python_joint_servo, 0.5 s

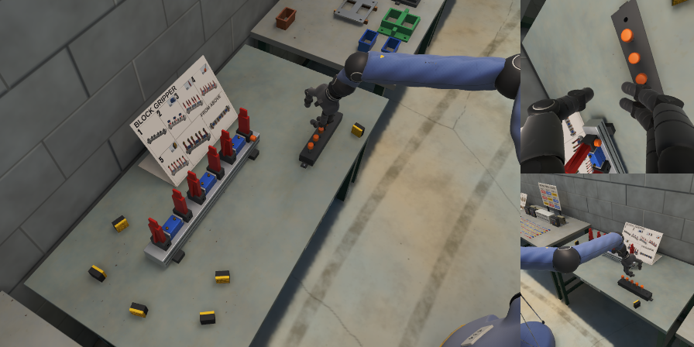R joints 101 53 -114 85 -55 -10 -47, 967 -512 161, 45 -7 -89, -87 20 -46, 45, tips 0 -35 176, 15 33 178, -15 33 178. Torso joints 729. Base. Camera 299 433 1379, 41 -41 -82, -70 -71 0
arm.servo_j([1.760, 0.931, -1.982, 1.480, -0.957, -0.177, -0.823])
arm.gripper.move(0.045)
arm.move_thumb(0.000, -0.035, 0.176)
arm.move_index(0.015, 0.033, 0.178)
arm.move_middle(-0.015, 0.033, 0.178)
torso.move(0.729)
base.move(0.000, 0.000, 0.000)

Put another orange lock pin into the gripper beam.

arm.servo_j([1.802, 0.731, -2.171, 1.116, -1.212, 0.108, -1.382])
